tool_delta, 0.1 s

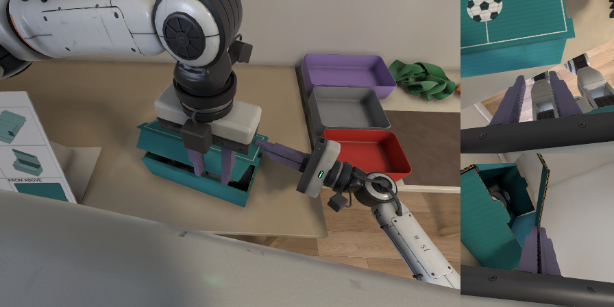R 74 426 290, -87 8 49, 18 -87 46, 2. L -32 349 177, -3 100 -6, 93 0 -36, 43. Base. Head 12 58. Camera 548, 0 85 53, 100 0 0

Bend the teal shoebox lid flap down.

R499499500500500501498 L502502502 B500500500
